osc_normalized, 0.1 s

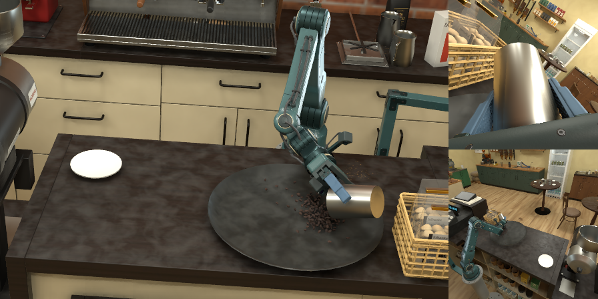R 551 41 100, 89 45 -13, 40 -59 71, 73. Camera 1856 -259 1019, -85 1 -53, -3 100 6

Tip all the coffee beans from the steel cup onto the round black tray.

[0.074, -0.071, 0.001, 0.011, -0.024, -0.002, -0.15]
